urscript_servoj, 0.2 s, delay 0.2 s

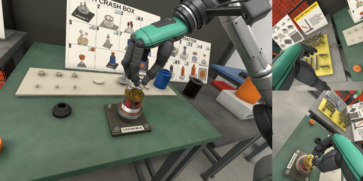R joints 127 85 -65 116 128 -90 -25, 427 -263 139, 0 0 -100, 36 93 0, 6, tips 16 35 124, 24 56 125, 6 57 125, -10 42 60, -21 40 54. L joints 149 33 -64 99 92 -115 66, 468 83 285, 0 0 -100, -100 0 0, 96, tips 15 12 123, 21 -106 124, 4 -106 125, -13 -107 122, -28 -104 102. Torso joints 58. Base. Head -42 14. Camera 255 -63 266, 56 -65 -51, -61 -74 27
servoj([2.2221, 1.4788, -1.1271, 2.0329, 2.2384, -1.5748, -0.4397]) # right
rq_move(238) # right
set_thumb([0.016, 0.035, 0.124]) # right
set_index([0.024, 0.056, 0.125]) # right
set_middle([0.006, 0.057, 0.125]) # right
set_ring([-0.010, 0.042, 0.060]) # right
set_little([-0.021, 0.040, 0.054]) # right
servoj([2.5967, 0.5747, -1.1105, 1.7273, 1.6077, -2.0086, 1.1533]) # left
rq_move(0) # left
set_thumb([0.015, 0.012, 0.123]) # left
set_index([0.021, -0.106, 0.124]) # left
set_middle([0.004, -0.106, 0.125]) # left
set_ring([-0.013, -0.107, 0.122]) # left
set_little([-0.028, -0.104, 0.102]) # left
set_torso([0.058])
set_base([0.000, 0.000, 0.0000])
set_head([-0.7324, 0.2433])

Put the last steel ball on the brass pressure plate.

servoj([2.1871, 1.5354, -1.1390, 2.0825, 2.2443, -1.5392, -0.4762]) # right
rq_move(255) # right
set_thumb([0.015, 0.040, 0.123]) # right
set_index([0.024, 0.054, 0.125]) # right
set_middle([0.006, 0.055, 0.124]) # right
set_ring([-0.010, 0.041, 0.060]) # right
set_base([0.000, 0.000, -0.0001])
